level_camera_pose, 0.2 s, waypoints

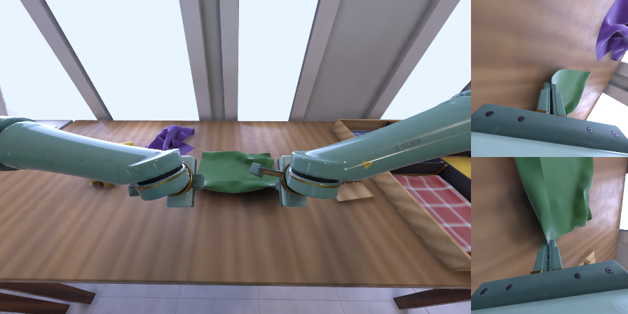R 127 367 284, 0 85 53, 0 -53 85, 2. L -119 366 282, 0 85 53, 0 -53 85, 2. Base. Head 0 42. Camera 430, 0 67 74, 100 0 0
R532592321500585553500447585002 L470591320500585553500447585002 B500500500 E500500

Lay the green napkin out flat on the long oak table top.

R532599308500588547500453588000 L470598307500589547500453589000 E501500
